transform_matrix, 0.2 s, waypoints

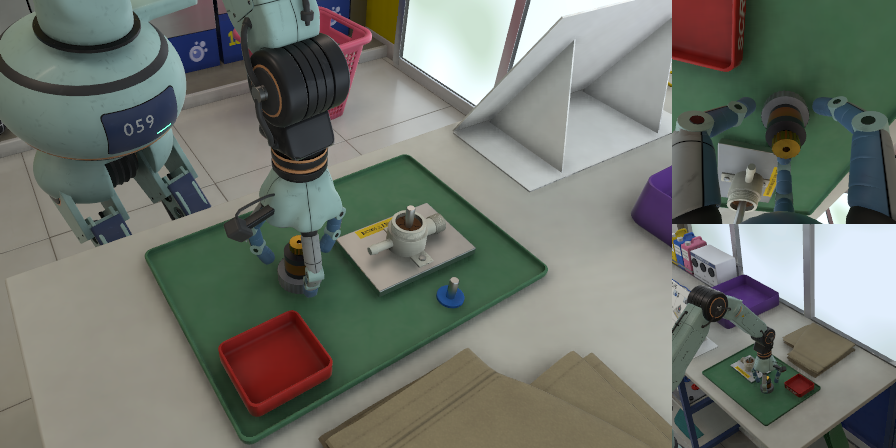R 500 -80 35, -1 0 -100, -84 55 1, 70, tips 0 -43 147, 37 22 147, -37 22 146. Camera 822 -419 531, -46 58 -68, 77 64 3
matrix: -0.546 -0.838 -0.007 0.500 -0.838 0.546 0.003 -0.080 0.002 0.007 -1.000 0.035; gripper: 0.070; thumb: 0.000 -0.043 0.147; index: 0.037 0.022 0.147; middle: -0.037 0.022 0.146

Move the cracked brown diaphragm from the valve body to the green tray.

matrix: -0.546 -0.838 -0.007 0.500 -0.838 0.546 0.002 -0.078 0.002 0.007 -1.000 0.073; gripper: 0.071; middle: -0.038 0.022 0.146
